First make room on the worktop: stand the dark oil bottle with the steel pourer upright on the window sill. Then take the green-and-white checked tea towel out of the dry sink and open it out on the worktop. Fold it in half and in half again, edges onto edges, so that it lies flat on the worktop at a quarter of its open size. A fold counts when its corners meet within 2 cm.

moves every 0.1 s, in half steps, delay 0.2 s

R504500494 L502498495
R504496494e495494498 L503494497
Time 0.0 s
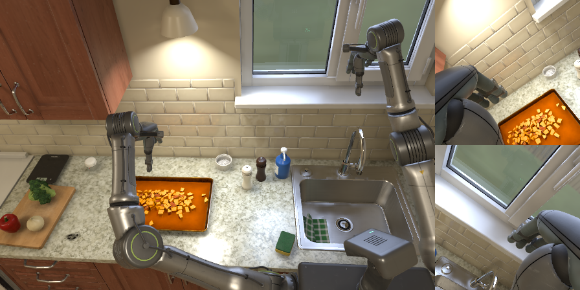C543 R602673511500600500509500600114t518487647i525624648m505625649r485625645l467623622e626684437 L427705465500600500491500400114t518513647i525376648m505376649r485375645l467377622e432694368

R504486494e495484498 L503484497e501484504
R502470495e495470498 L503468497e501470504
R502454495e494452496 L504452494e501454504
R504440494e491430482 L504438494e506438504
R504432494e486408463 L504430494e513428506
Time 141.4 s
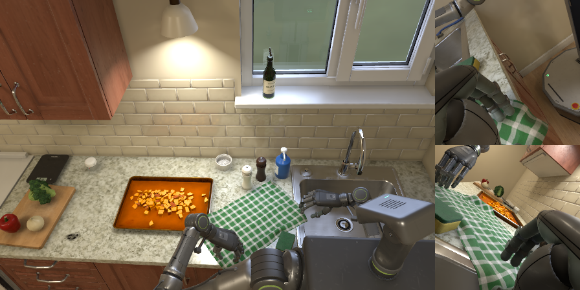C543 R578840492448585510417447517039t518528648i525584649m505585649r485585644l467588630e637821405 L484840441500600500401500511043t517475648i525414650m504414649r485414645l467412630e432794370

hold
R503500497t500496501
hold
hold
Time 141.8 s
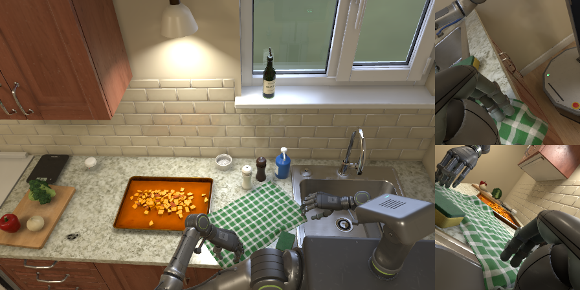C543 R578841492447584511418445517040t518527648i525584650m505584649r485585644l467588630e637821404 L484840442500600500401500511043t517475648i525414650m504414649r485414645l467412630e432794370

R505496496504496499500 L507484502500498500500
R506494493507492497500 L515468507499494498500
R510492488516486496500 L534446517501490497500
R513490484521480494500 L551434528501484497500
R518488480525474493500 L578440543501480497500
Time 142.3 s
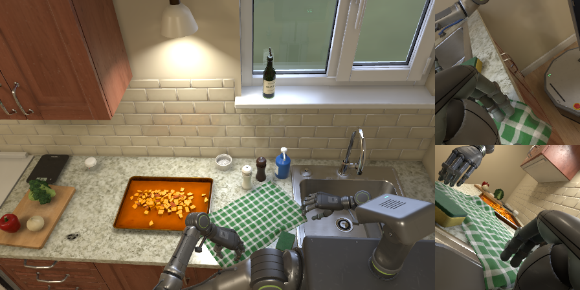C543 R579841491447584512417446512040t518527648i525584650m505584649r485585644l467588630e638821404 L486837443500600500400500508043t517475648i525414650m504414649r485414645l467412630e431792372

R522484479529470491500 L600454554500478496500
R524484478531468490500 L617474565500478496500
R523484476531468490500 L622484567500478496500
R523486476531468490500 L623490569501478497500
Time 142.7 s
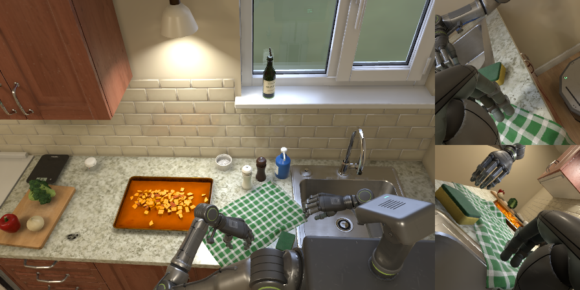C543 R582839488449584518414450490040t518527648i525584650m505584649r485585644l467588630e639821405 L500829451502600500400502496043t517475648i525414650m504414649r485414645l467412630e439800382

R523486476530466489500 L624492568501478497500
R523488476530466489500 L624492568503478497500
R523488476530466489500 L624492568502476495500
R525492476531468490500 L623492569502476495500
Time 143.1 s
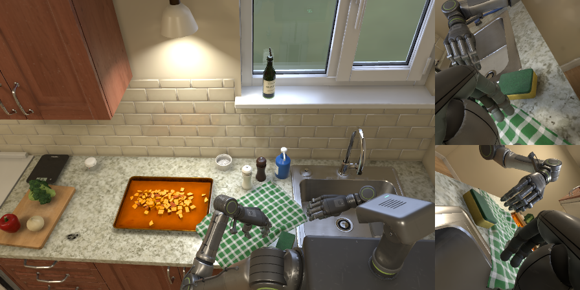C543 R586837485451584523415460466040t518527648i525584650m505584649r485585644l467588630e641821406 L520828463504600501401504484043t517475648i525414650m504414649r485414645l467412630e462815396

R525492476531468490500 L623494569501478497500
R527492475531468490500 L624494568503478497500
R525492476530468489500 L624494566503478497500
R523494476528470489500 L619498564503480497500
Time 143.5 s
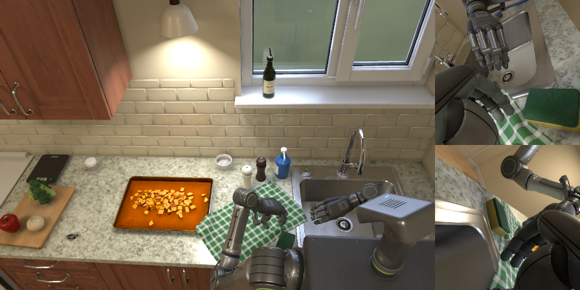C543 R590835482451582529421472445040t518527648i525584650m505584649r485585644l467588630e641821406 L541827475506600501405506471043t517475648i525414650m504414649r485414645l467412630e488822406

R520494480524472491500 L610506559503482497500
R515496484519478493500 L594520550502486499500
R512496487513484495500 L580536540502490499500
R505496492507492497500 L563550532502494499500
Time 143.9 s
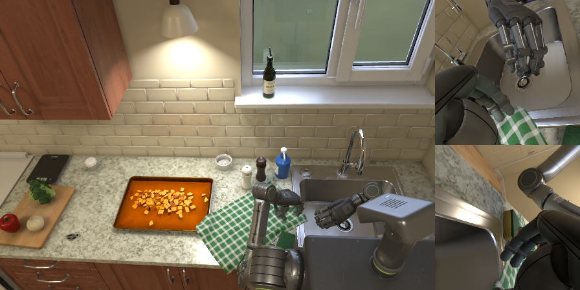C543 R593835478450580534430486430040t518527648i525584650m505584649r485585644l467588630e641821405 L559828485507600502408508461043t517475648i525414650m504414649r485414645l467412630e512824411

L550560524
L537556518
L526548512
L515530507
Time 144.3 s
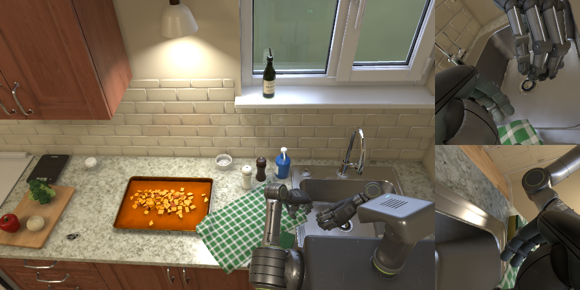C543 R594834478450579535433489427040t518527648i525584650m505584649r485585644l467588630e641821405 L569837490508600502410508458043t517475648i525414650m504414649r485414645l467412630e523824410

hold
R501498497
hold
hold
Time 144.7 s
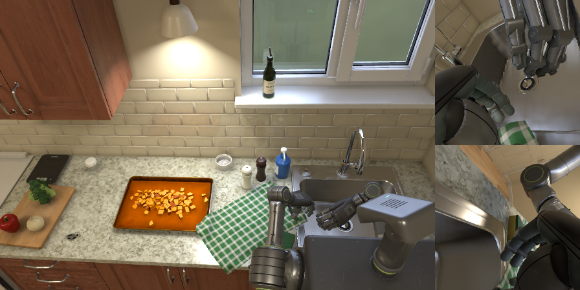C543 R594834478450579534433489427040t518527648i525584650m505584649r485585644l467588630e641821405 L571841491508600503409508458043t517475648i525414650m504414649r485414645l467412630e525825409

hold
L499498498
hold
R497500499 L497498499
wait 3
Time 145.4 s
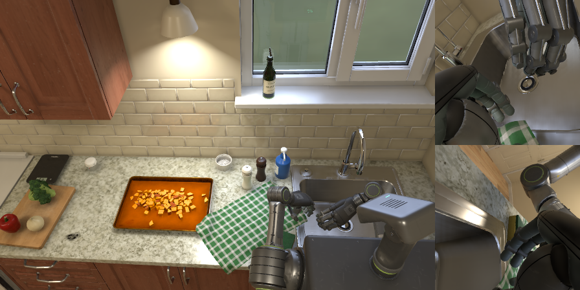C543 R594835478450579534433489427040t518527648i525584650m505584649r485585644l467588630e641821405 L571841491508600503410508458043t517475648i525414650m504414649r485414645l467412630e525825408

hold
L499500498
L499506498
L499510498
L501512497
L499498498
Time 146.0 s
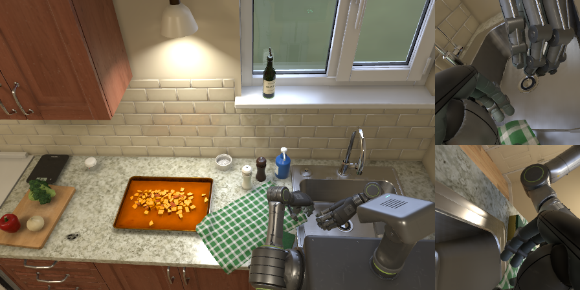C543 R594835478450579534433489427040t518527648i525584650m505584649r485585644l467588630e641821405 L571841491508600503410508458043t517475648i525414650m504414649r485414645l467412630e525825408

L501498497
Lt501500501
hold
hold
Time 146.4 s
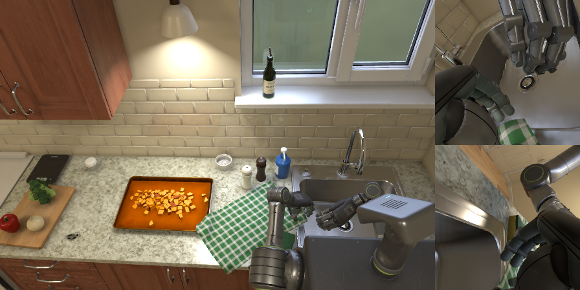C543 R594835478450579534433489427040t518527648i525584650m505584649r485585644l467588630e641821405 L571841491507600503410508458042t517474648i525414650m504414649r485414645l467412630e525825408

hold
hold
L497500497
L493500498
L485502499
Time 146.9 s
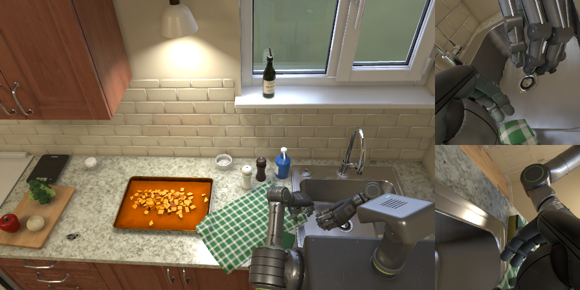C543 R594835478450579534433489427040t518527648i525584650m505584649r485585644l467588630e641821405 L571841491507600503409508458042t518474648i525414650m504414649r485414645l467412630e525825408

L478502500t501501500
L475502501
L470502501t500501500
L471500502
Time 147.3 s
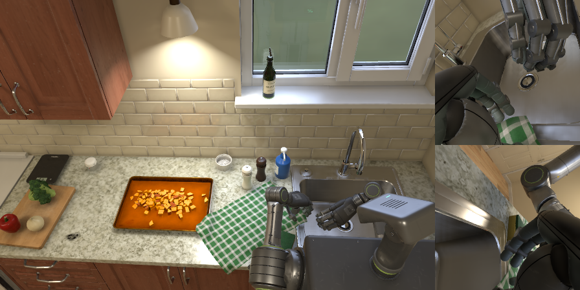C543 R594835478450579534433489427040t518527648i525584650m505584649r485585644l467588630e641821405 L568842491507600503410508458042t519474648i525414650m504414649r485414645l467412630e522825408

L472500500
L475502501
L480502499
L487502499t499501500
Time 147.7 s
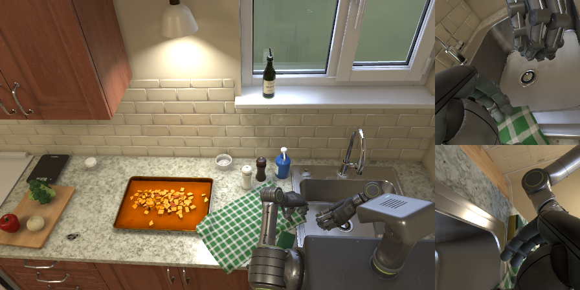C543 R594835478450579534433489427040t518527648i525584650m505584649r485585644l467588630e641821405 L563842492508600503410508458042t519474648i525414650m504414649r485414645l467412630e517825409

hold
L497502499
hold
Lt499503500
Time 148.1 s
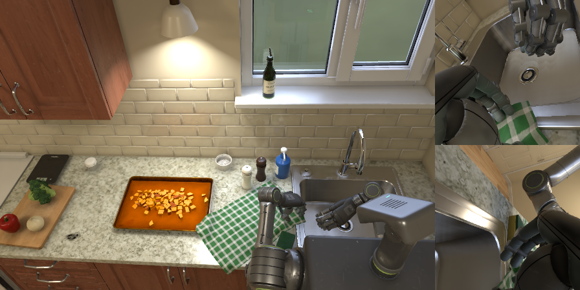C543 R594835478450579534433489427040t518527648i525584650m505584649r485585644l467588630e641821405 L561842492508600503410508458041t518473648i525414650m504414649r485414645l467412630e515825409

Lt498503500
L497502499t498504500
L494500500
L490502502
L484502504
L479502506
L475502507
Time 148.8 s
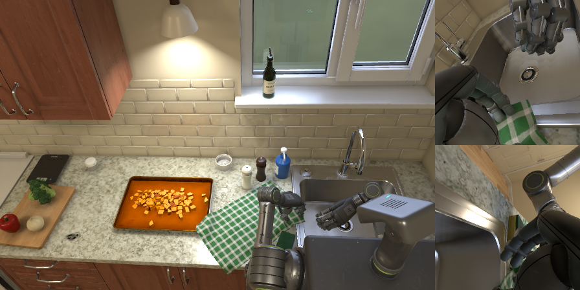C543 R594835478450579534433489427040t518527648i525584650m505584649r485585644l467588630e641821405 L560842493507600503410508458042t517474648i525414650m504414649r485414645l467412630e513825409

L473502508
L477504507
L479504506
L481504505
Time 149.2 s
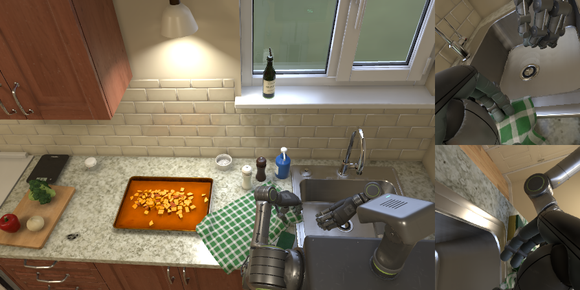C543 R594835478450579534433489427040t518527648i525584650m505584649r485585644l467588630e641821405 L557842494507600503410508458042t518474648i525414650m504414649r485414645l467412630e509824411

L482504505t499504501
L486504503
L488504502
Lt499504501
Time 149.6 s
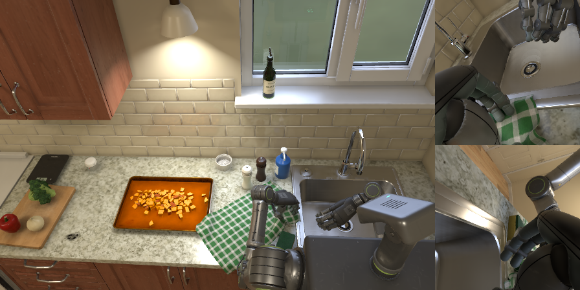C543 R594835478450579534433489427040t518527648i525584650m505584649r485585644l467588630e641821405 L554842495507600503410508458041t518473648i525414650m504414649r485414645l467412630e506823411

hold
hold
L501498497501504502500t499505501
L502494495501510502500
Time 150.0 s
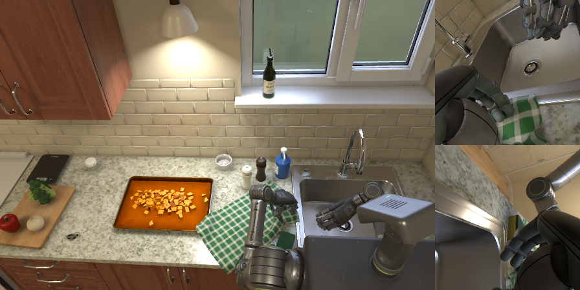C543 R594835478450579534433489427040t518527648i525584650m505584649r485585644l467588630e641821405 L553842496507600503410508458041t518473648i525414650m504414649r485414645l467412630e505823412

L505488492503520503500
L510480488503528503500
L516478481502534506500t500499500
L521480477503538507500t500497499
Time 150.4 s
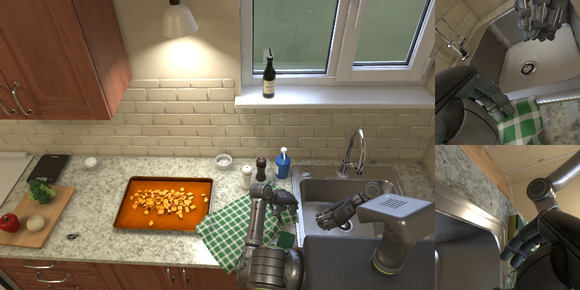C543 R593835478450579534433489427040t518527648i525584650m505584649r485585644l467588630e641821405 L553841495506600504406507466046t517478649i525414650m504414649r485414645l467412630e506822413

L522486474501538508500
L522492474501534508500t500498499
L517498478500526506500
L513504484501518504500
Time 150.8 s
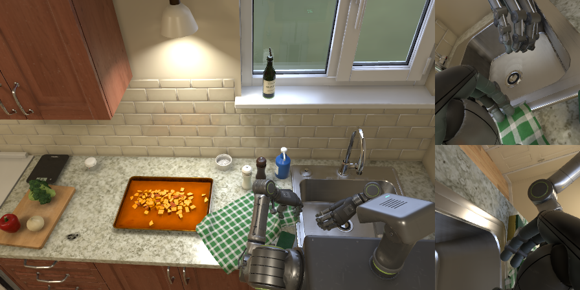C543 R594835478450579534433489427040t518527648i525584650m505584649r485585644l467588630e641821405 L556839491502600504401503487043t518475648i525414650m504414649r485414645l467412630e510821417

hold
hold
hold
hold
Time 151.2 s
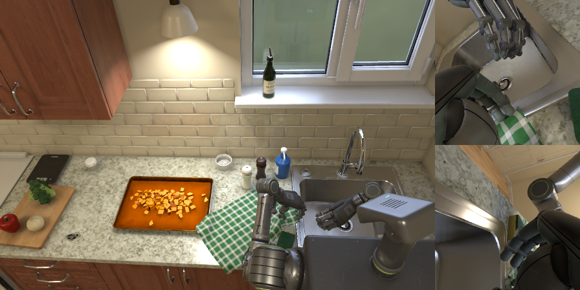C543 R594835478450579534433489427040t518527648i525584650m505584649r485585644l467588630e641821405 L558839489501600505400501495043t518475648i525414650m504414649r485414645l467412630e512821417

L499500498
L499504498
L499508498
L499510496
L499510498
L497510499
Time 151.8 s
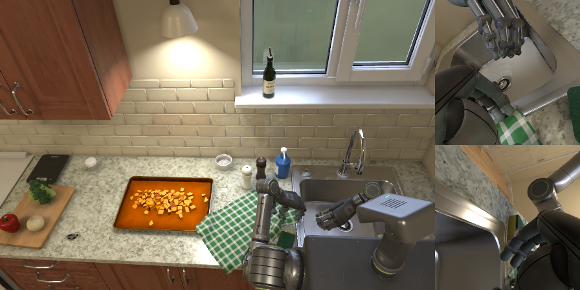C543 R594835478450579534433489427040t518527648i525584650m505584649r485585644l467588630e641821405 L558840489501600504400501495043t518475648i525414650m504414649r485414645l467412630e512821417

L497510499
L497510499
L501498497
hold
